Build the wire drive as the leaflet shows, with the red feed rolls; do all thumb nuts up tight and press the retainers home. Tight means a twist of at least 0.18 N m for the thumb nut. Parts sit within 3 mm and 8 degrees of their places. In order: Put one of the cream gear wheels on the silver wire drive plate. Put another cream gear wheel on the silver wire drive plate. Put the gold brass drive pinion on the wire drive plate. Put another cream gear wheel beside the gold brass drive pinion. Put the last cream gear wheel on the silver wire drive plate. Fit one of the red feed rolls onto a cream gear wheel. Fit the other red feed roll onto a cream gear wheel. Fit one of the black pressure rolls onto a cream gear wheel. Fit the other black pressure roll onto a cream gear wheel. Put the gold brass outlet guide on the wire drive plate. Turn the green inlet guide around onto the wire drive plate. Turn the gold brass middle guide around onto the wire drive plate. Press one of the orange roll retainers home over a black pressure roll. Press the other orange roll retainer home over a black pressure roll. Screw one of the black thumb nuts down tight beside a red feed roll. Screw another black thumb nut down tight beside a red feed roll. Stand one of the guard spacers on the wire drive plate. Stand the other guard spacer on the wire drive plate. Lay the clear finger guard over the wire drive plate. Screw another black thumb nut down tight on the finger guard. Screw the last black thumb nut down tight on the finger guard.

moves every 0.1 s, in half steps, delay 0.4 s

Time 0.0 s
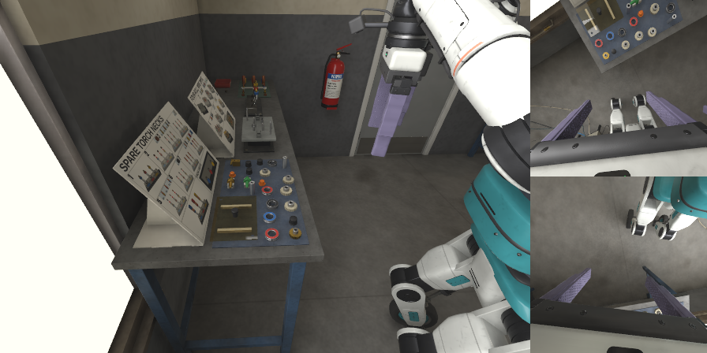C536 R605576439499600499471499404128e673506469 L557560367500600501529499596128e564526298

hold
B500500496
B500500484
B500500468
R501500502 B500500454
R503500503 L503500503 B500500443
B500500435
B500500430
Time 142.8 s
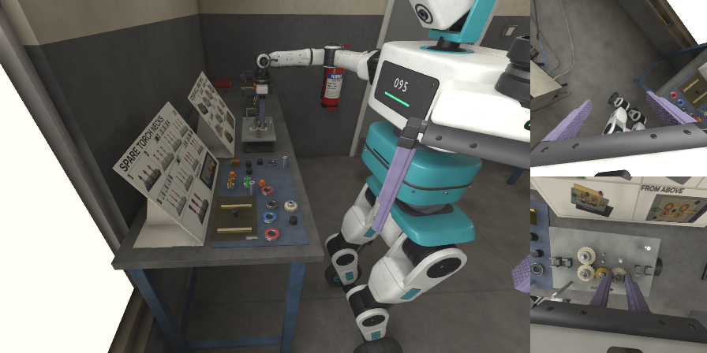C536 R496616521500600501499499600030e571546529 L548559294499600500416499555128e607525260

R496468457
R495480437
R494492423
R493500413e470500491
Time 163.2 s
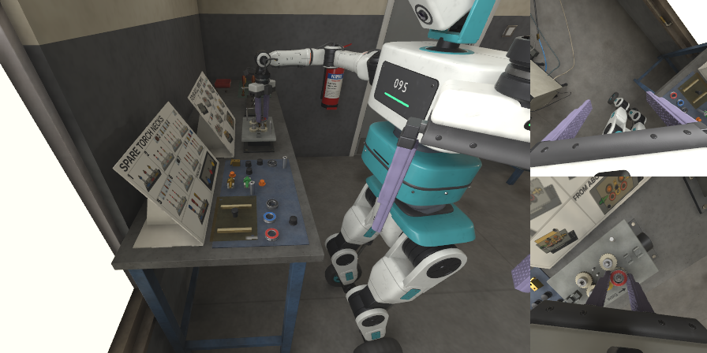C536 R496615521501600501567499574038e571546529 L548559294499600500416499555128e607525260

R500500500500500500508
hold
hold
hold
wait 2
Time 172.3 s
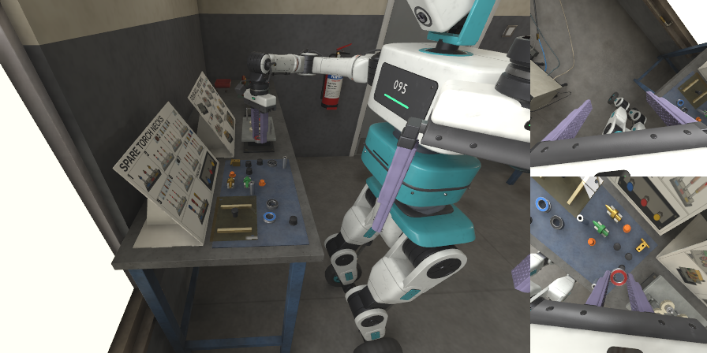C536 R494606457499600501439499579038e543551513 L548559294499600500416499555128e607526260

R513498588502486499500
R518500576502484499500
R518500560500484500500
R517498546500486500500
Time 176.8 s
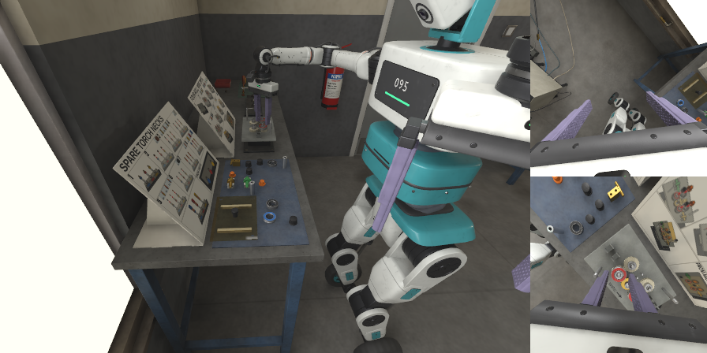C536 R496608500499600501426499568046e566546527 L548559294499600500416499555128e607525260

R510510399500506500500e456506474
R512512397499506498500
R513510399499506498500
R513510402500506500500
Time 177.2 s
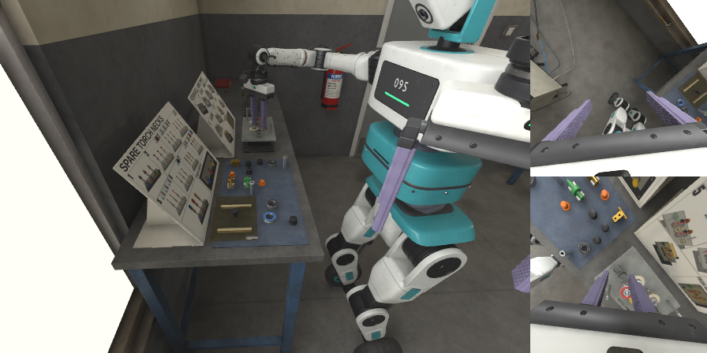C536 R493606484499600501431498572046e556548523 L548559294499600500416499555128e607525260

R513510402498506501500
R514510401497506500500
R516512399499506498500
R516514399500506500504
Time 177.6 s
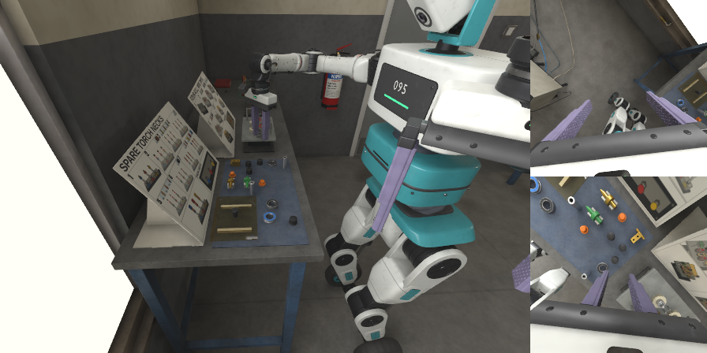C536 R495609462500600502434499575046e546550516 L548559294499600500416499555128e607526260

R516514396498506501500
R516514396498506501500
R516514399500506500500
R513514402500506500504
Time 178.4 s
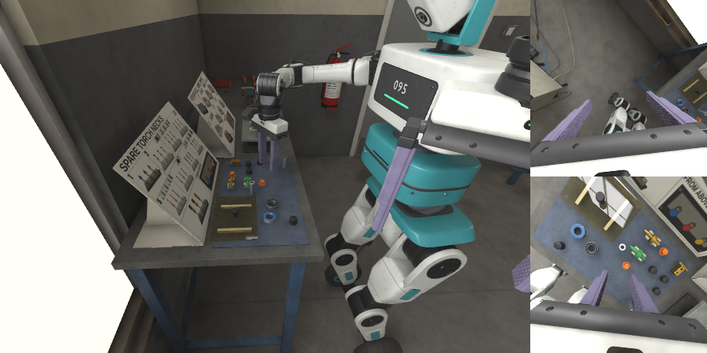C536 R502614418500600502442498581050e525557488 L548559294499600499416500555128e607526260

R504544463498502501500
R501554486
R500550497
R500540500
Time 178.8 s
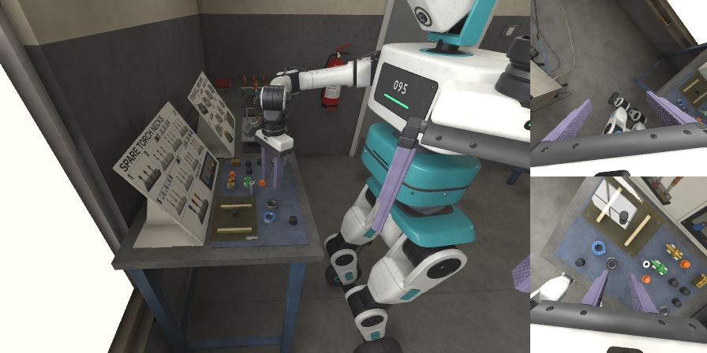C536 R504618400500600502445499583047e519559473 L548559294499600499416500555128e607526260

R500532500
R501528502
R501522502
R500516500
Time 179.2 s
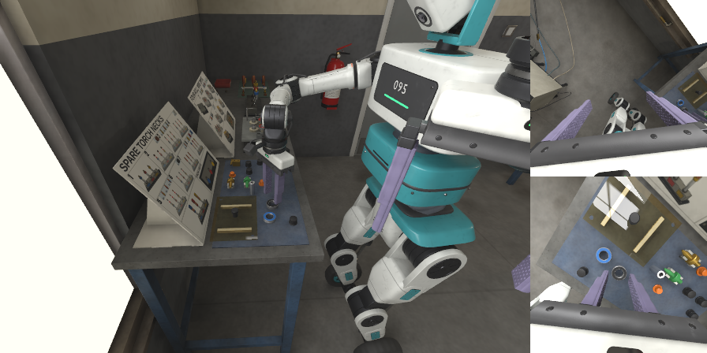C536 R505628395500600501446499584047e520564468 L548559294499600500416499555128e607526260

R500508500
R500504500
R500500500500500500494
hold
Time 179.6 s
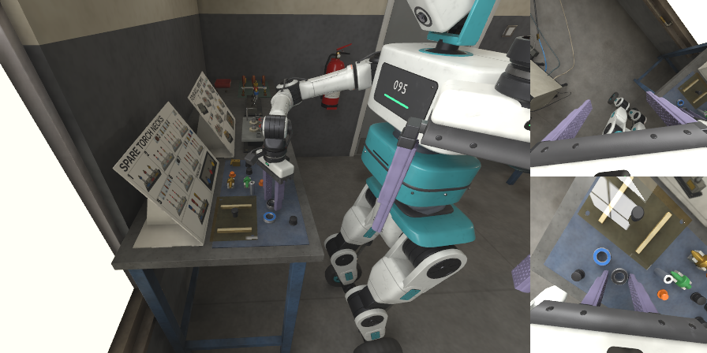C536 R505634395499600501446499584047e521567469 L548559294499600500416499555128e607526260

hold
R500500500
R500500500500500500494
hold
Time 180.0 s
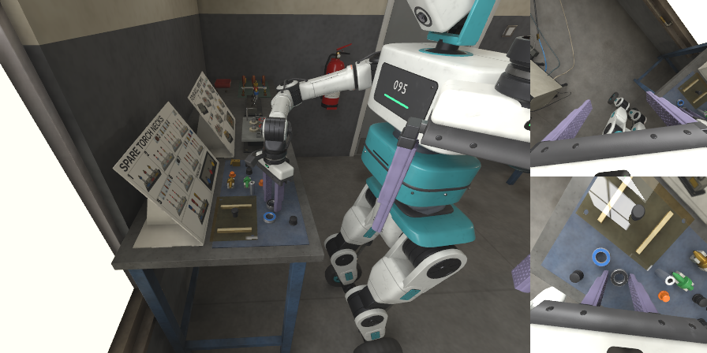C536 R505635395499600501446499584047e521568469 L548559294499600500416499555128e607526260

hold
hold
R500492500500500500494
R501484502
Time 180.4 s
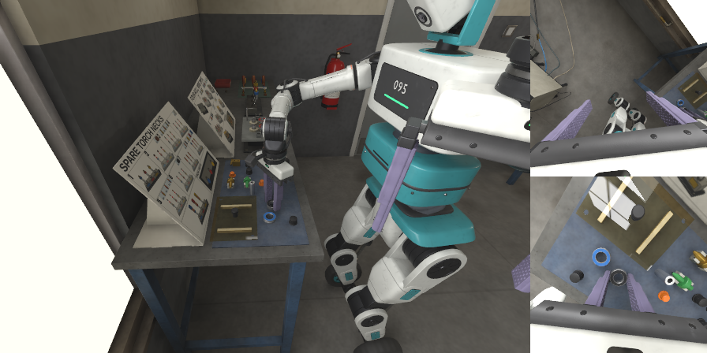C536 R505635395499600501446499584039e521568469 L548559294499600500416499555128e607526260

R500472503
R500460503
R501446502
R501434504
R496428524
R492432548
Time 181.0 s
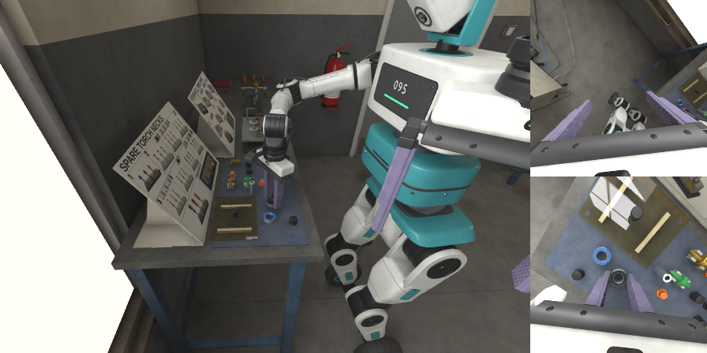C536 R505632395499600501446499584039e520566469 L548559294499600500416499555128e607526260

R490452576
R486474594
R486486599
R485488598
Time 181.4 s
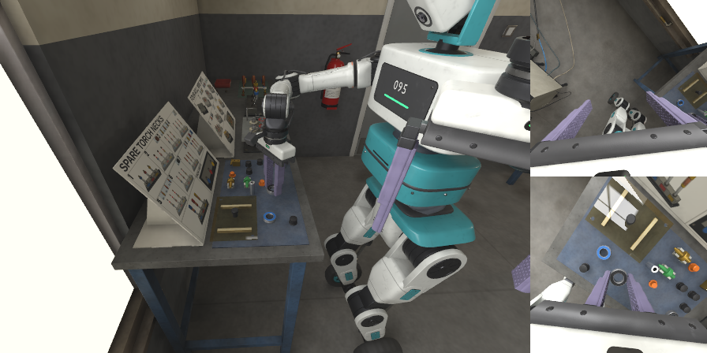C536 R505618397499600501446499584039e519560471 L548559293499600500416499555128e607526260

R485490598
R484490601
R484490604e549480569
R484488604
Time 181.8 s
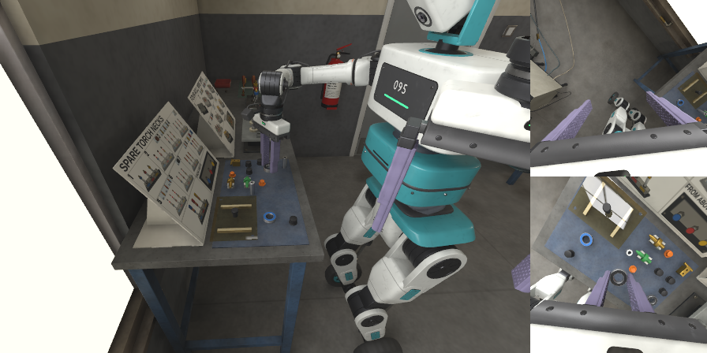C536 R502611416499600501446499584039e524556488 L548559294499600500416499555128e607526260

R483488602
R483490602
R483490602
R483490602
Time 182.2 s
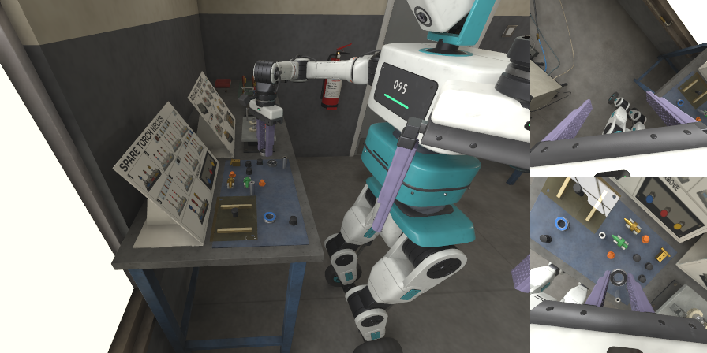C536 R499609438499600501446499584039e534553504 L548559294499600500416499555128e607526260

R481490600
R481490600502502499500
R486492602502506499500
R488494603501510502500
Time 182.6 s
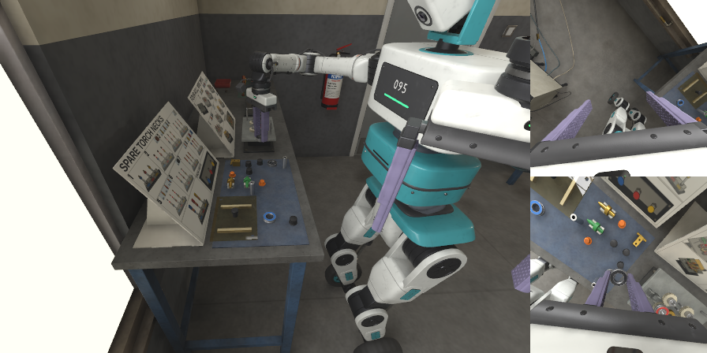C536 R495606460499600501446499584039e545550515 L548559294499600500416499555128e607526260

R490498604501516502500
R488500605501520502500
R489500600503520500500
R489498591503518500500
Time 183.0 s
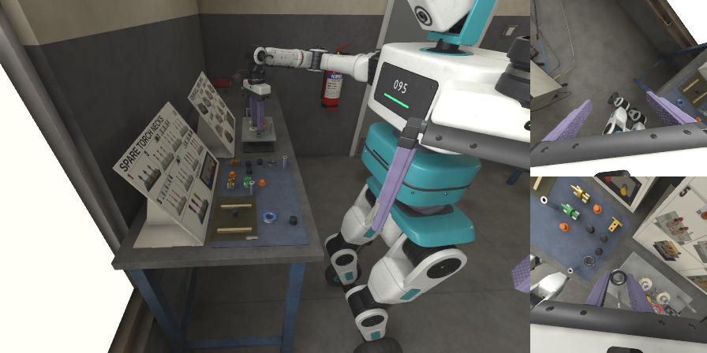C536 R491605483500600501447500585039e554548522 L548559294499600500416499555128e607526260

R490496576501516502500
R493498560501512502500
R493506542500508500500e500494500
R494514528500506500500
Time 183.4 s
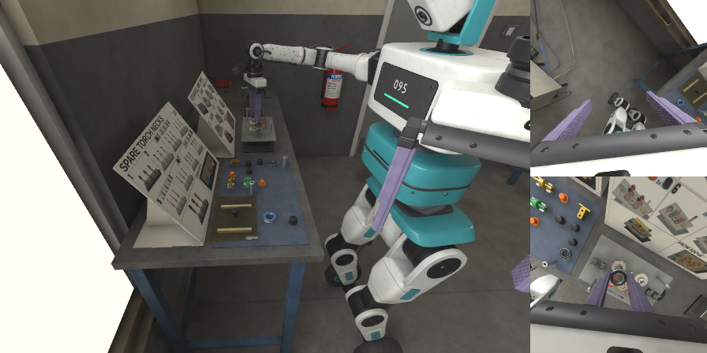C536 R488604505500600501459499591039e560547525 L548559294499600500416499555128e607526260

R496518514
R498518504
hold
R500502500
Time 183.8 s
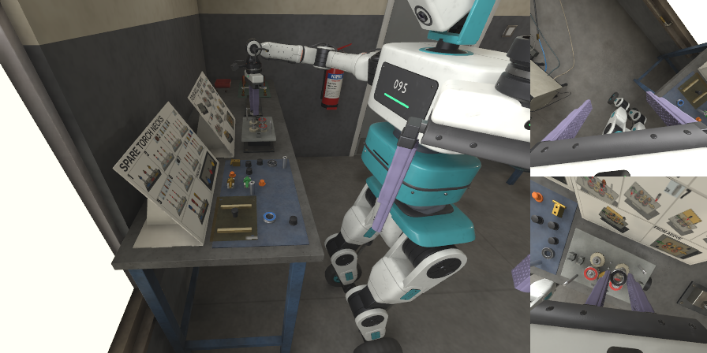C536 R487605519500600501468500595039e561547525 L548559294499600500417499555128e607525260

hold
hold
R499502498
R497506497
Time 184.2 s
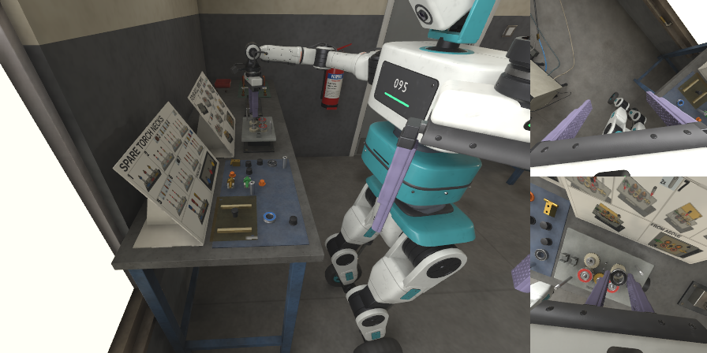C536 R486608521500600501469499595039e561547525 L548559294499600500416499555128e607525260

R499508498
R499510498
R499512498
R499512498
R500512500
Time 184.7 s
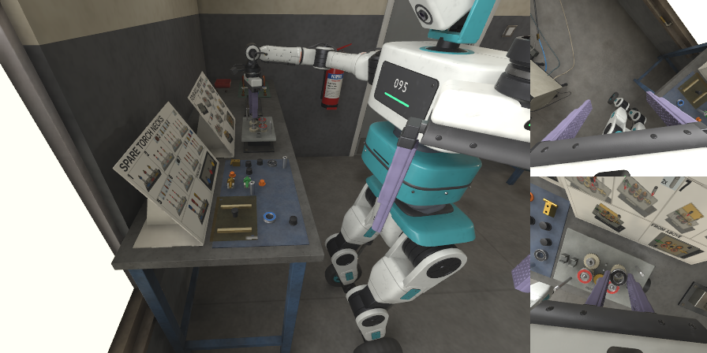C536 R486609520500600501469499595039e560547525 L548559294499600500416499555128e607525260

R500512500
R500512500
R500510500
R500508500
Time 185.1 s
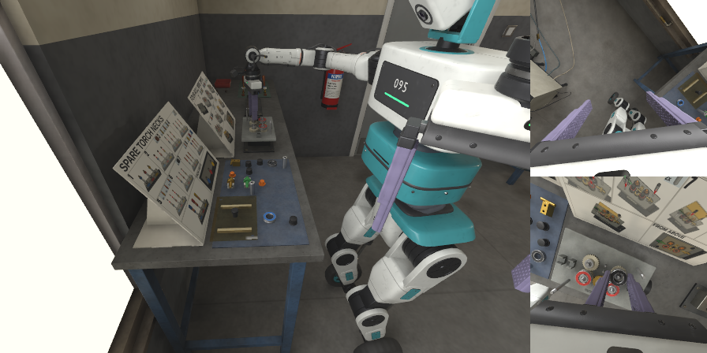C536 R485611520500600501469499595039e560548525 L548559294499600500416499555128e607525260

R502506499
R502504499
hold
hold
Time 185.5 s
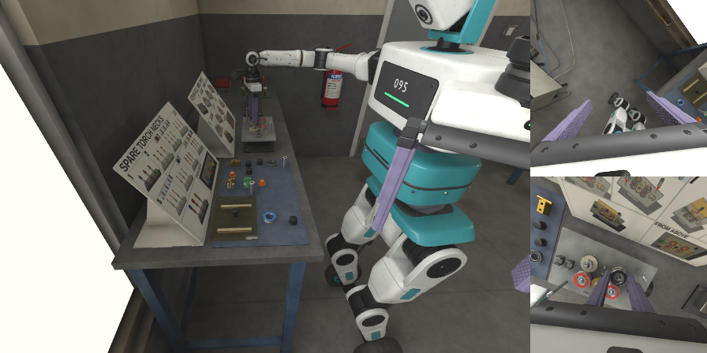C536 R485614520500600501469499595039e560548525 L548559294499600500416499555128e607525260

R500500500500500500515
R500500500500500500505
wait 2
R502500496500500500494
R500500497
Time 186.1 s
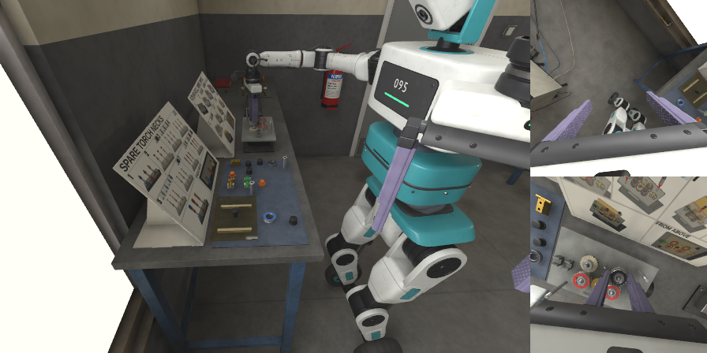C536 R485615520500600501469499595039e560548525 L548559294499600500416499555128e607525260

hold
R498500501500500500497
hold
R500500500
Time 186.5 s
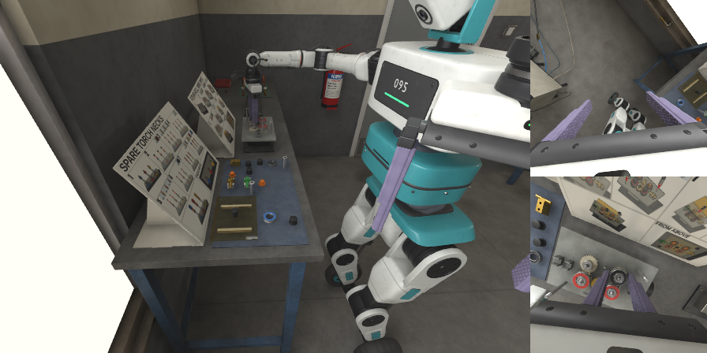C536 R485615520500600501469499595044e561548525 L548559294499600500416499555128e607525260

R500500500500500500507
hold
hold
hold
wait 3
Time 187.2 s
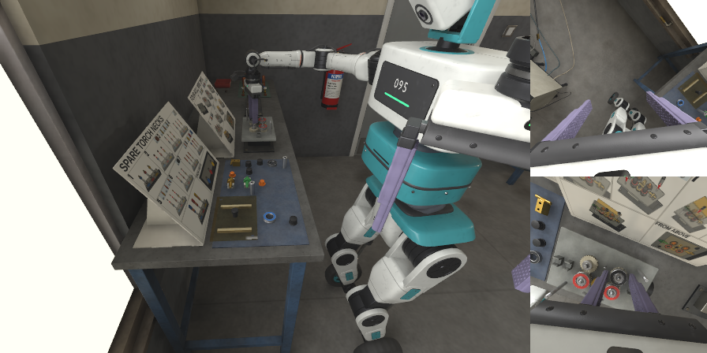C536 R485615520500600501469499595048e561548525 L548559294499600500416499555128e607525260

R500494500
R500484500
R500472500
R502464496
R504466476500502500500
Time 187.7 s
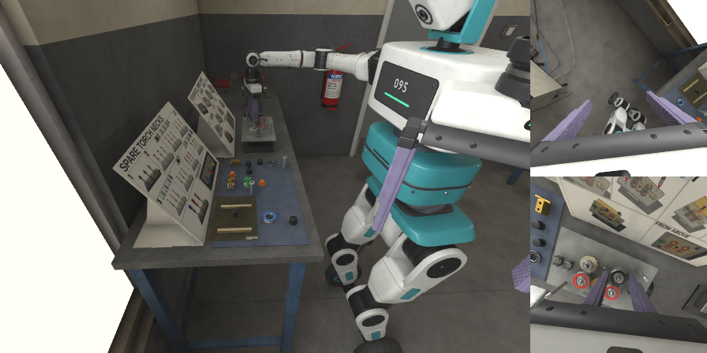C536 R485615520500600501469499595045e561548525 L548559294499600500416499555128e607525260

R506474454500504500500
R508486431499506498500
R511496416499508498500
R515502405500510500500
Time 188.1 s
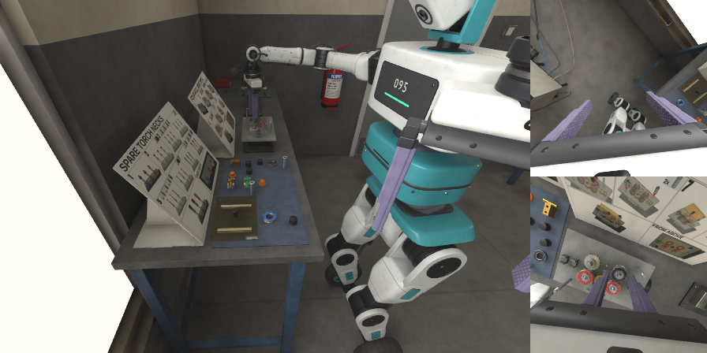C536 R486608519499600501470498595045e561547525 L548559294499600500416499555128e607525260

R516502399500510500500
R521504400499512498500
R527508403499516498505e482500491
R535512410499522498500
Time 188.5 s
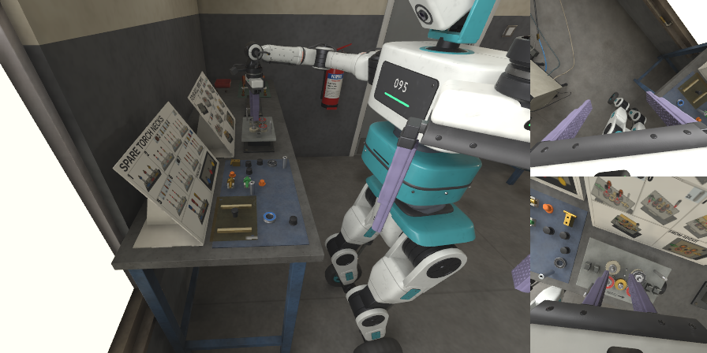C536 R488606503500600501474499597045e560547525 L548559294499600500416499555128e607525260

R542516412499526498503
R544520418499526498500
R539520424497524500500
R533520437498522501500
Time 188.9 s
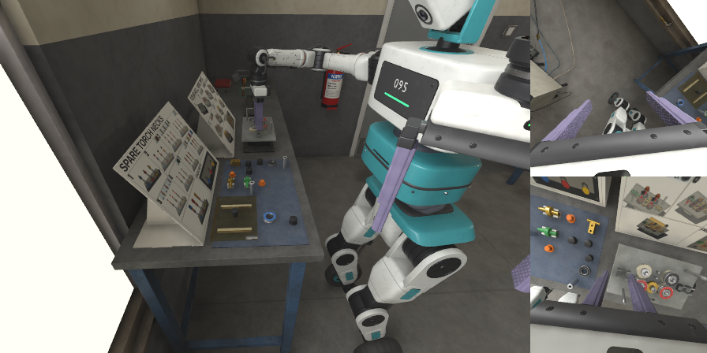C536 R493607482500600502485498599045e556548523 L548559294499600500416500555128e607525260

R529526448500518500500
R522540464499512498500
R515554480499508498500
R506562492
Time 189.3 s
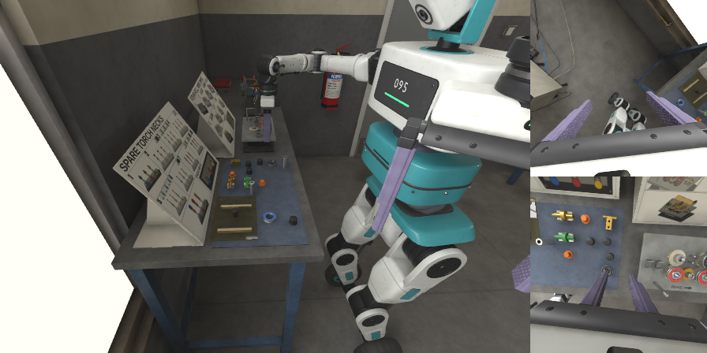C536 R502611465500600501504499600048e553550521 L548559294499600500416499555128e607525260

R499560496500500500504
R497550500
R497538500
R500530500498500501500
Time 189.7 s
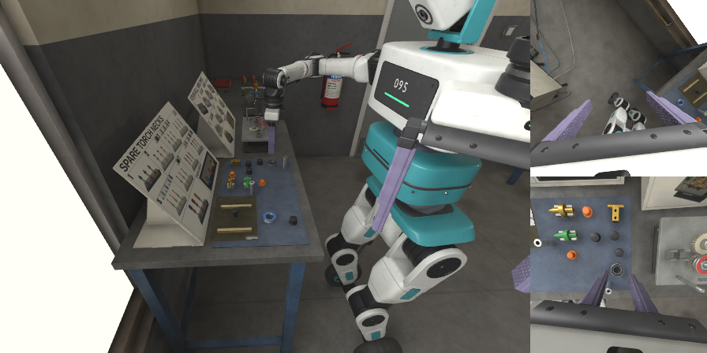C536 R506621458500600502513498599048e551554519 L548559294499600500416499555128e607525260

R503526497498500501504
R503520500500500500504
R502514499
R500508500500500500497
